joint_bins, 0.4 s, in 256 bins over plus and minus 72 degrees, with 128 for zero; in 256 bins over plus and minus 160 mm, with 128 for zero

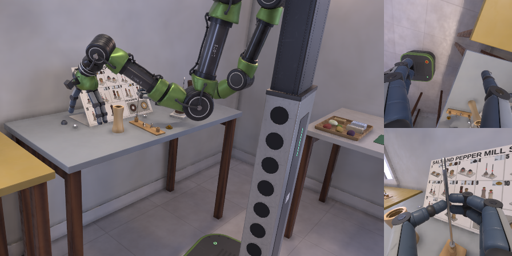R joints 2 9 61 103 -64 -25, 668 -90 163, 94 34 4, 34 -94 -2, 2, tips 0 -10 129, 12 9 130, -12 9 130. L joints 39 3 120 24 -89 148, 438 449 229, 0 0 -100, 100 0 0, 126, tips 0 75 145, 12 -74 147, -12 -74 147. Torso joints 732. Base. Camera -392 1192 605, 46 -82 -35, -85 -52 9

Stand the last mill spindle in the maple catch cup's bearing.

131 121 150 122 131 144 0 128 128 128 128 128 128 128 128 128 128 128 128 128 128 128 255 128 128 128 128 128 128 128 128 128 128 128 128 128
